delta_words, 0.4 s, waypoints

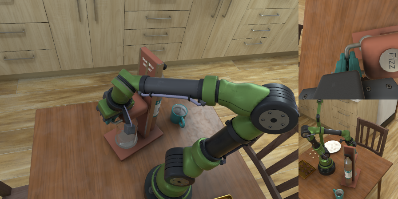R -66 564 398, -24 95 20, 78 7 62, 9. Camera 783, 9 75 65, 99 -11 0

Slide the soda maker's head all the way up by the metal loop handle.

R up 59 cw 1 close 9
